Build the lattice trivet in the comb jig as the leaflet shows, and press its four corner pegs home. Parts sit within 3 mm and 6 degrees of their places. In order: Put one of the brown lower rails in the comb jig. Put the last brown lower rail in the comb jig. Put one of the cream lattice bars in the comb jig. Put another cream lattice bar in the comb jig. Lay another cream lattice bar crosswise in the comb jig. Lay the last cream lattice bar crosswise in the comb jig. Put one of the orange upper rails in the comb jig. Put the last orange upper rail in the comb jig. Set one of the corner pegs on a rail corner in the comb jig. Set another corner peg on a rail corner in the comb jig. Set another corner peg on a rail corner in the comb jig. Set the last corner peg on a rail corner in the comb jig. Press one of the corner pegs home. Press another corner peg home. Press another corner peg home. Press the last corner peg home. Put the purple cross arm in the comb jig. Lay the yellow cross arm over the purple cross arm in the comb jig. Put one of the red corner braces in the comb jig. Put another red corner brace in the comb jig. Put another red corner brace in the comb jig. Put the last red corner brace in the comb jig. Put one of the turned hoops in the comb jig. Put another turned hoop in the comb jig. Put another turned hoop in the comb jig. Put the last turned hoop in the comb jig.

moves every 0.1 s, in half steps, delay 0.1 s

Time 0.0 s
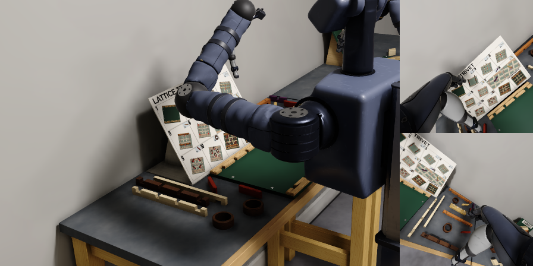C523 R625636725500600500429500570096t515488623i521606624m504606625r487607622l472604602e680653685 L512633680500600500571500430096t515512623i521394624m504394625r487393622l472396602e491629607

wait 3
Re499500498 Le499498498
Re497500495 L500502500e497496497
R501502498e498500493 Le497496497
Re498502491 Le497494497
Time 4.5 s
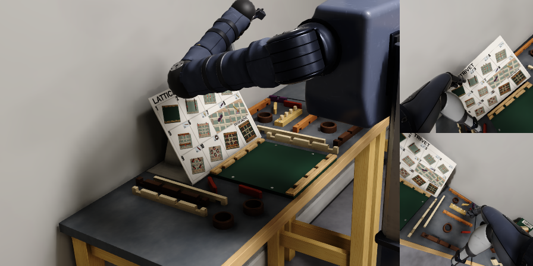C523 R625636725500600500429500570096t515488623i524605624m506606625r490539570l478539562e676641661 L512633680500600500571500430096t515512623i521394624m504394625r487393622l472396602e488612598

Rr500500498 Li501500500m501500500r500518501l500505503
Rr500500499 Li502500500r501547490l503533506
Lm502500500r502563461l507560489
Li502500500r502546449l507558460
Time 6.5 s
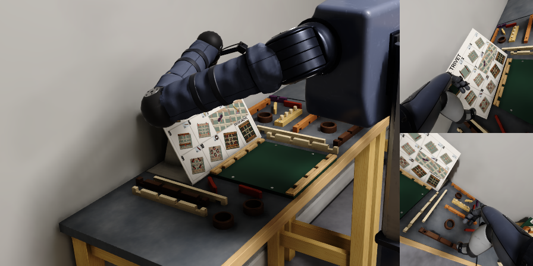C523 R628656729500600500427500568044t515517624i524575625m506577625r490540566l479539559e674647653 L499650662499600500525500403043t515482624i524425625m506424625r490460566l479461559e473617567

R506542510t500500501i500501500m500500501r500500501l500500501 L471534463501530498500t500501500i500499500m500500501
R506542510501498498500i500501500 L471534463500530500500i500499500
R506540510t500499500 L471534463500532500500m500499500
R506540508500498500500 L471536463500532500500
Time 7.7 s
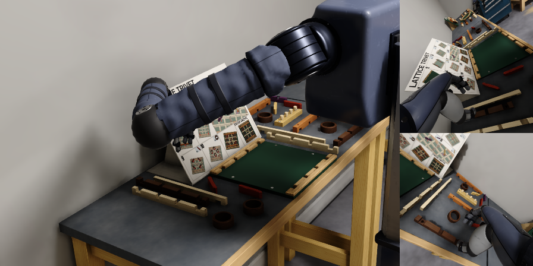C523 R631682735500600500424500564043t515518624i524576625m506577626r490540566l478539560e671651647 L481673638500600500456500410044t515483624i524424625m506424625r490460566l479461559e471618539

R505528505 L480524474500522500500
R503518505500498500500 L488516484500514500500
L494508492498508499500
R500502500 L499502498e497494503
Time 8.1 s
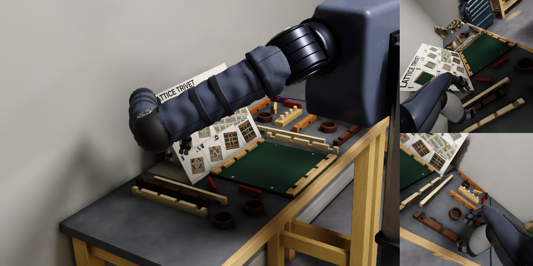C523 R632688736500600500423500564043t515518624i524576625m506577626r490540566l478539560e670652647 L476678632500600501441501419044t515483624i524424625m506424625r490460566l479461559e472619537

hold
hold
R498508499
R496518499
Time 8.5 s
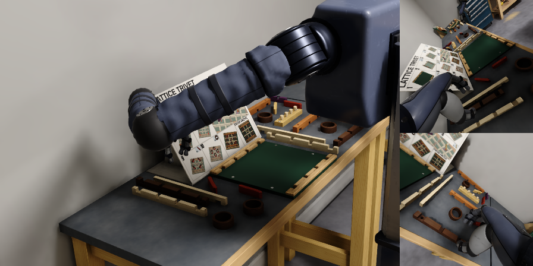C523 R632689736500600500423500564043t515518624i524576625m506577626r490540566l478539560e670652647 L476678632500600500440500420044t515483624i524424625m506424625r490460566l479461559e471618537

R494532498
R492544498e480514490
R492554498
R492556498500502500500
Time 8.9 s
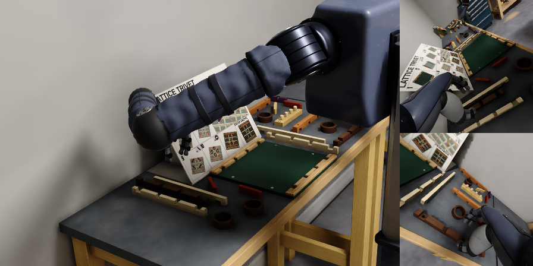C523 R630697736500600500423500564043t515518624i524576625m506577626r490540566l478539560e667654646 L476678632500600500440500420044t515483624i524424625m506424625r490460566l479461559e471618537

R496556499
R498552499
R501538498
R501522498
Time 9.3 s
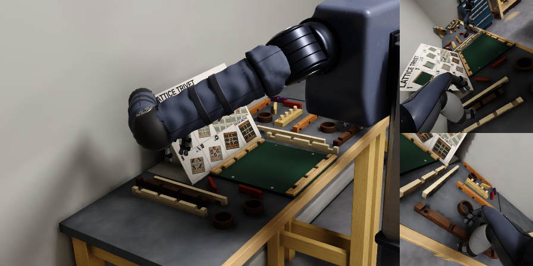C523 R630708736500600499423500564043t515518624i524576625m506577626r490540566l478539560e664656645 L476678632500600500440500420044t515483624i524424625m506424625r490460566l479461559e471618537

R500510500
hold
hold
Rt500504500i500496500m500495499
Rt500505500i500495500m500494499
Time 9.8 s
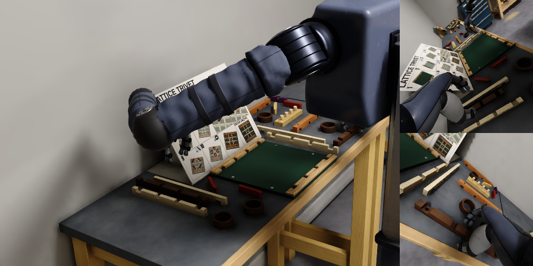C523 R630711736500600500423500564043t515518624i524576625m506577626r490540566l478539560e663657645 L476678632500600500440500420044t515483624i524424625m506424625r490460566l479461559e471618537

Ri500495500
Rt500504500i500495500m500495500
Rt500504500i500495500m500496500
Rt500504500i500495500m500496500
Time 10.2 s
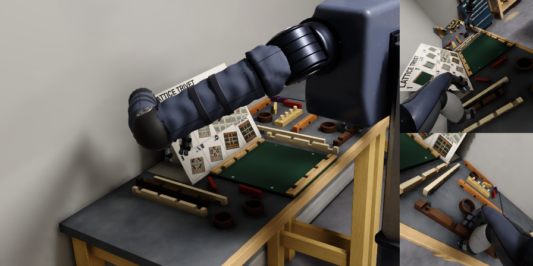C523 R630711736500600500423500564031t515523624i524569625m506569625r490540566l478539560e663657645 L476678632500600500440500420044t515483624i524424625m506424625r490460566l479461559e471618537

Rt500504500i500495500m500496500
Rt500504500i500495500m500496500
Rt500505500i500495500m500496500
Rt500505500i500494500m500496500
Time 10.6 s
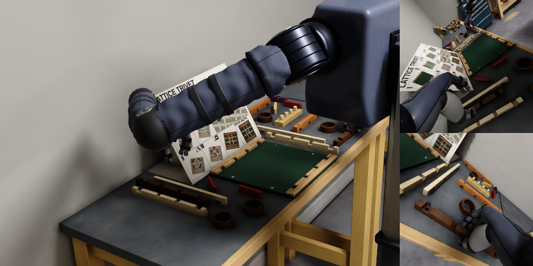C523 R630711736500600500423500564021t515528624i524563626m506564625r490540566l478539560e663657645 L476678632500600500440500420044t515483624i524424625m506424625r490460566l479461559e471618537

Rt499505500i500494500m500496500
Rt499500500i500499500m500496500
Rm500495500
Rt500505499i499495499m500499500
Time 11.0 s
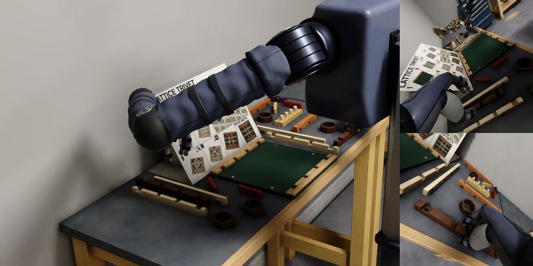C523 R630711736500600500423500564016t515530625i524560626m506561625r490540566l478539560e663657645 L476678632500600500440500420044t515483624i524424625m506424625r490460566l479461559e471618537

Rt501515496i499491498m500497498r500500498l501500498
Rt502523493i498488496m500493496r500500497l501500497
Rt502524491i498488495m500491495
Ri497487495r500500497l501500497
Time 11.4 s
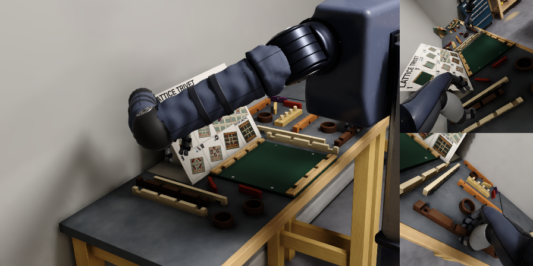C523 R630711736500600500423500564013t515531625i524559626m506560625r490540564l479539558e663657645 L476678632500600500440500420044t515483624i524424625m506424625r490460566l479461559e471618537

R500492500r500500497
R500480500l501500498
R500462500t503522492m499490496r500500497l500500498
R501448498
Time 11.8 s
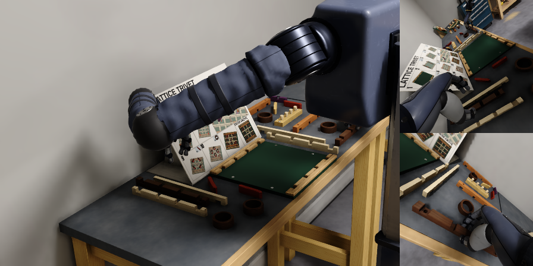C523 R630708736500600500423500564012t515532624i524559626m507560625r490540561l479539555e663656645 L476678632500600500440500420044t515483624i524424625m506424625r490460566l479461559e471618537

R497446497500496500500r500501497l500500498
R489454495500490500500
R478470488500484500500l500501498
R470484481500478500500
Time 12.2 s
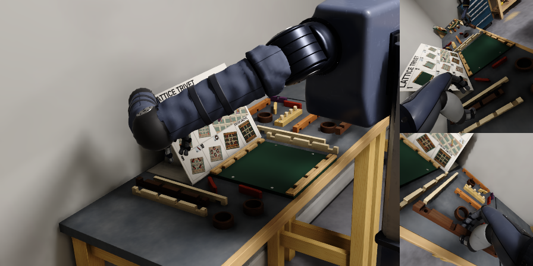C523 R628697735500600500420500560012t515532624i524559626m506560625r491541558l479539553e667654646 L476678632500600500440500420044t515483624i524424625m506424625r490460566l479461559e471618537

R466492480500474500500r499501499
R463496477500472500500
R461498477499472502500l500501499
R461500477499470502500t504522492r500501499e492502512
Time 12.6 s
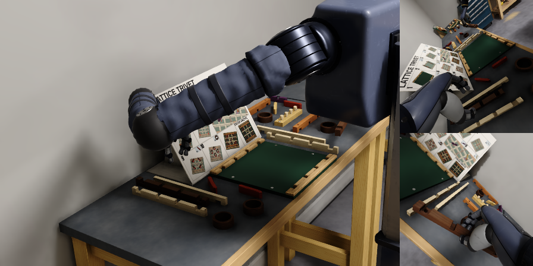C523 R620696730500600500410500543012t515532624i524559626m506560625r490541557l479540552e668653647 L476678632500600500440500420044t515483624i524424625m506424625r490460566l479461559e471618537

R460498479500470500500
R459498476500472500500
R461498477500472500500
R463500477498470499500
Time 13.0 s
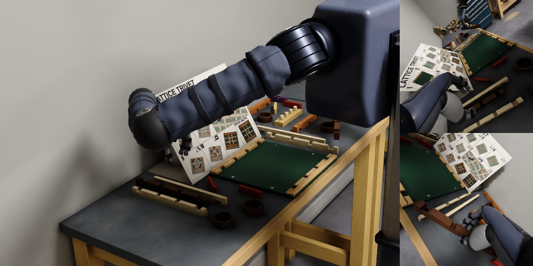C523 R611695724500600500402500522012t515532624i524559626m506560625r490542556l478541551e666653650 L476678632500600500440500420044t515483624i524424625m506424625r490460566l479461559e471618537

R463498477498470501500
R461498477499472502500
R461498477500472500500
R461498477500470500500
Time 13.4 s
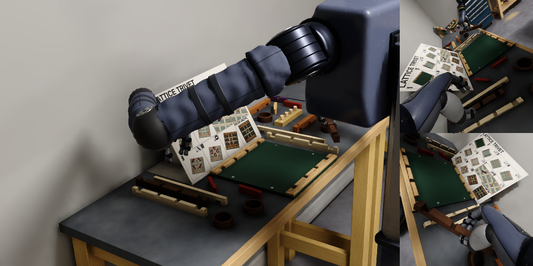C523 R602695719500600500400500499012t515532624i524559626m506560625r490542556l478541551e665652654 L476678632500600500440500420044t515483624i524424625m506424625r490460566l479461559e471618537

R461498477499472502500
R461498475499472502500
R463500477500470500500
R463498477500470500500
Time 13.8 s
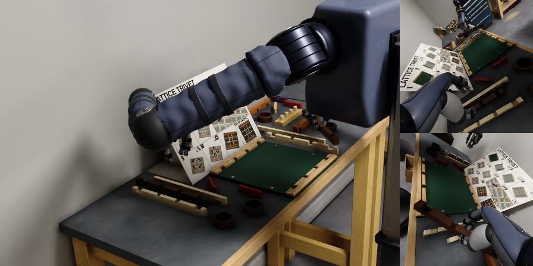C523 R594695714500600500403500477012t515532624i524559626m506560625r490542556l478541551e662652659 L476678632500600500440500420044t515483624i524424625m506424625r490460566l479461559e471618537

R461498477499472502500
R461498477498472499500
R461500477498472499500e468504518
R461498477500472500500
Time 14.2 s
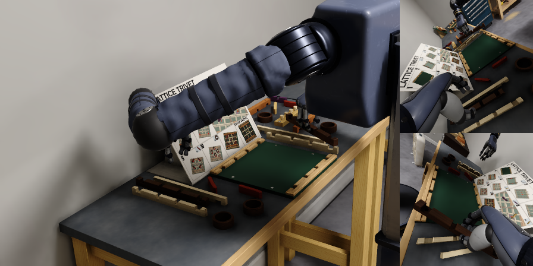C523 R585695709500600499411500455012t515532624i524559626m506560625r490542556l478541551e657652664 L476678632500600500440500420044t515483624i524424625m506424625r490460566l479461559e471618537

R461498475499470502500
R461498475499470502500
R461500475500472500500
R461500477500472500500
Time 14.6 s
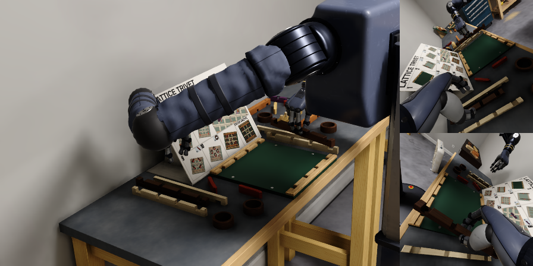C523 R578695704500600499421499438012t515532624i524559626m506560625r490542556l478541551e650653668 L476678632500600500440500420044t515483624i524424625m506424625r490460566l479461559e471618537

R461500477500472500500
R465504478500474500500
R475518485499482502500
R486532492499490502500
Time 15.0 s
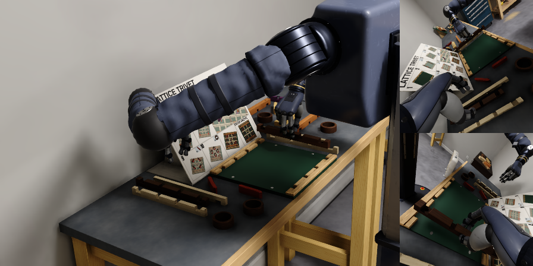C523 R569695699500600499436500423012t515532624i524559626m506560625r490542556l478541551e642653671 L476678632500600500440500420044t515483624i524424625m506424625r490460566l479461559e471618537

R495532496500496500500
R500524500
hold
R500502500
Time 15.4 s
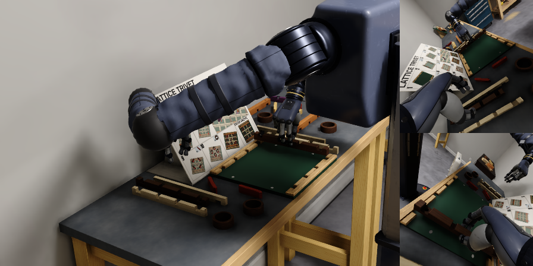C523 R567702698500600499440499420012t515532624i524559626m506560625r490542556l478541551e639654671 L476678632500600500440500420044t515483624i524424625m506424625r490460566l479461559e471618537

hold
hold
R500502500
R502504501t502522493i498486495r500501499l500501500
R502506501498500499500
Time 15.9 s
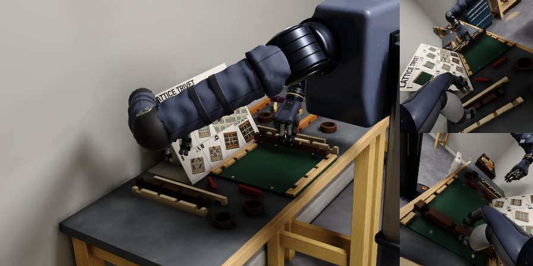C523 R567703698500600499440499420012t515532624i524559626m506560625r490542556l478541551e639654671 L476678632500600500440500420044t515483624i524424625m506424625r490460566l479461559e471618537

R502510501
R500512500
R500512500
R500512500
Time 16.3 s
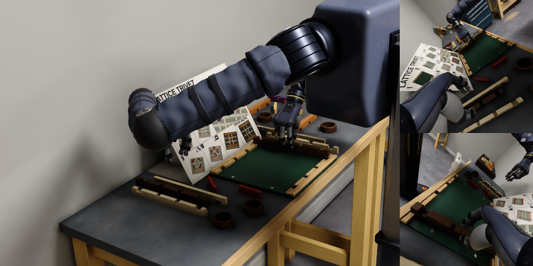C523 R567705698500600498440499420012t514531625i525558626m506560625r490543556l478542551e639654671 L476678632500600500440500420044t515483624i524424625m506424625r490460566l479461559e471618537

R500512500
R502514501t504523492
R502514501
hold
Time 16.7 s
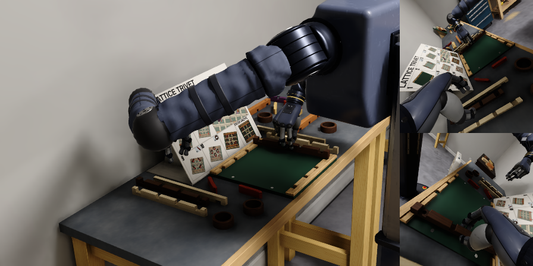C523 R567706698500600499440499420012t514531625i525558626m506560625r490543556l478542551e638654671 L476678631500600500440500420044t515483624i524424625m506424625r490460566l479461559e471618537

R502514501
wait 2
R502512501
R502510501
R502506501t505523492i496487495
R502502501
R502498501
R500494500
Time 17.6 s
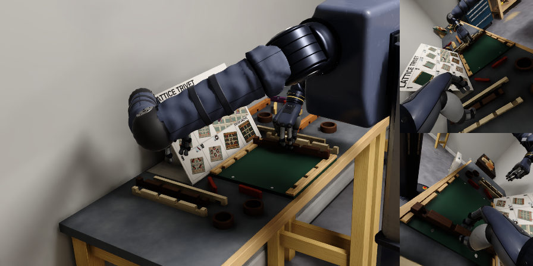C523 R568705698500600498440499420012t515531625i524558626m506560625r490543556l478542551e639654671 L476678632500600500440500420044t515483624i524424625m506424625r490460566l479461559e471618537

R500492500
R500492500
hold
hold
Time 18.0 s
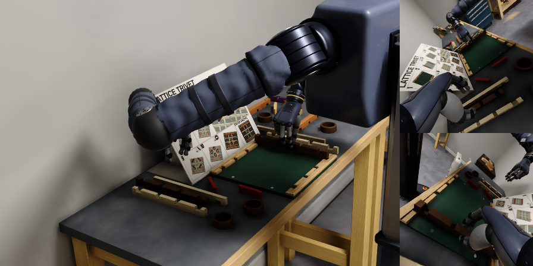C523 R568704698500600498440499420012t516531625i524558626m506559625r490543556l478542551e639654671 L476678632500600500440500420044t515483624i524424625m506424625r490460566l479461559e471618537

hold
R500500500501498498500
R501500498499496498500
R501502498499498498500
hold
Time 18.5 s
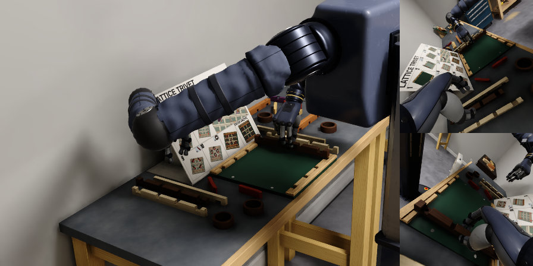C523 R568704698501600498441499419012t516531625i524558626m506559625r490543556l478542551e638653671 L476678632500600500440500420044t515483624i524424625m506424625r490460566l479461559e471618537

R500502500
R500504500
R500504500
R500504500
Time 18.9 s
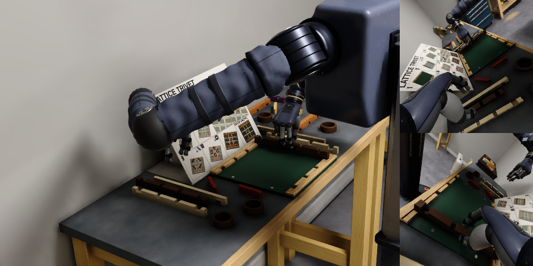C523 R568705698502600498441499419012t516531625i524558626m506559625r490543556l478542551e638653671 L476678632500600500440500420044t515483624i524424625m506424625r490460566l479461559e471618537

R500504500
R500506500
R500506500
R500506500
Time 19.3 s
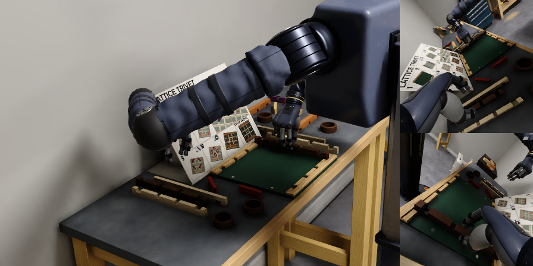C523 R568706698502600498441499419012t516531625i524559626m506559625r490543556l478542551e638654671 L476678632500600500440500420044t515483624i524424625m506424625r490460566l479461559e471618537

R500506500t503523492m500492497
R500504500
hold
hold
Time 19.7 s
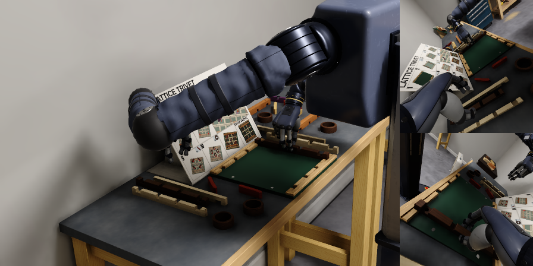C523 R568707698502600498441499419012t516531625i524559626m507559625r490543556l478542551e637654671 L476678632500600500440500420044t515483624i524424625m506424625r490460566l479461559e471618537

hold
hold
Rt501512497i499493498m499496498 Lt500492501i500509500m500509500
Rt501500500i500499500m500499500 Lt500496500i500502500m500502500
R500500500t500498500i500501500m500501500 Lt501484498i499508499m500507498r500499498l500499498
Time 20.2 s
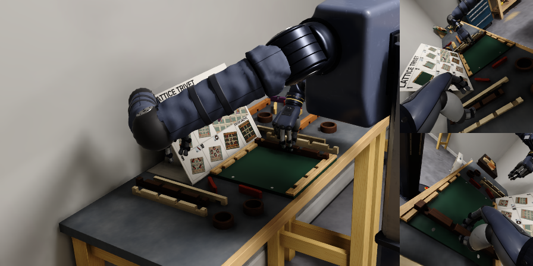C523 R568707698502600498441499420013t516531625i524559626m506559625r490543556l478542551e637654671 L476678632500600500440500420037t515479624i524428626m506428626r490460566l479461559e471618537

Rt500498500i500503500m500503500 Lt500496500i500506500m500505500r500499500l500499500
Rt500497500i499504500m500504500 Li500505500m500504500r500500501l500500501
Rt500495500i500508500m500506500r500499502l500499501 Lt499500501i500503500m500503501r500500501
Rt500497499i500506499r500498506l501498505 Lt500491498i499505499m500504499r500500499l501500500
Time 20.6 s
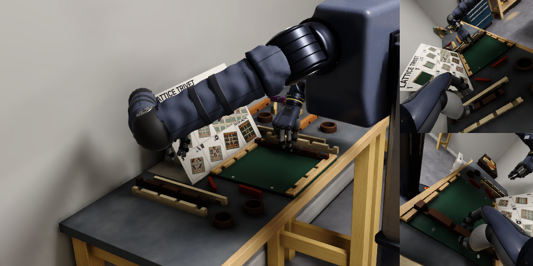C523 R567707698502600498441499419019t516528625i524562626m506562625r490543556l478542551e637654671 L476678632500600500440500420024t516473624i524434625m506433625r490459566l478461559e471618537

Rt499500499i500503499r500499504l500499503 Lt502478493i499511497m500510496r500500497l501500497
Rr500497504l501498505 Lt500497499i500501499m500502499r500501500l500500499
Rr500499505l501499504 Lt499507502i501496501m500498501r500500501l500500501
R500494500 L499504502
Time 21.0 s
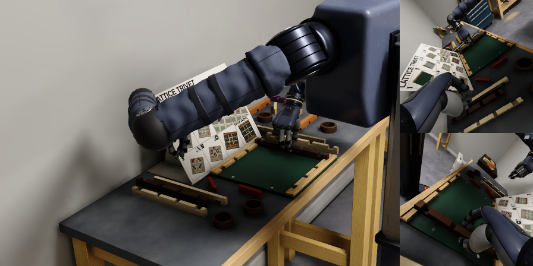C523 R567707698502600498441499419025t515526624i523567625m507566625r490541560l478540555e637654671 L476678632500600500440500420003t516458620i523442623m506440623r490460564l479461558e471618537

R500484500l500500502 L496510505
R502470501r500500502l500500502 L494522509
R504452501l500500501 L490536514
R509454513r500500501 L487544519
